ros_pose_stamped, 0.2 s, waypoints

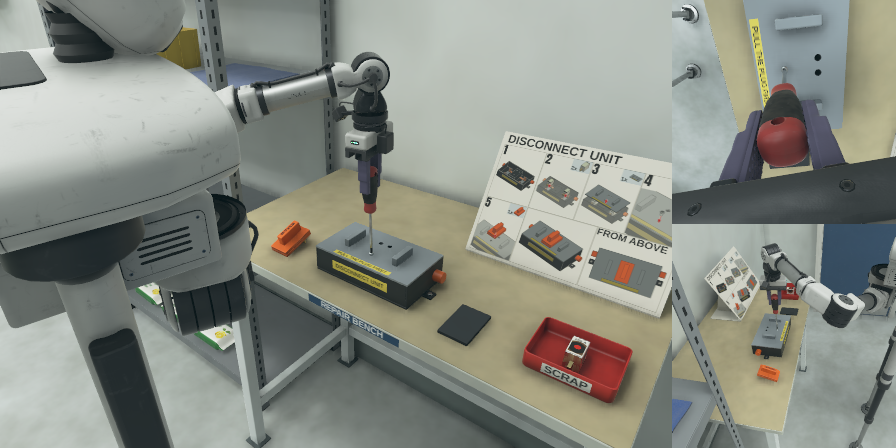R 659 195 234, 1 -1 -100, 92 39 0, 31. Base. Camera 100 -541 649, 47 74 -48, 83 -55 -3
pose: {position: {x: 0.6585, y: 0.1946, z: 0.2345}, orientation: {x: 0.551, y: 0.835, z: -0.001, w: 0.005}}
gripper: {position: 0.0313}
base: {forward: 0.0000, left: 0.0000, turn_left: 0.000}

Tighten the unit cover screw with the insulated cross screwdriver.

pose: {position: {x: 0.6605, y: 0.1951, z: 0.2285}, orientation: {x: 0.743, y: 0.669, z: 0.001, w: 0.002}}
gripper: {position: 0.0217}
base: {forward: -0.0001, left: 0.0000, turn_left: 0.000}
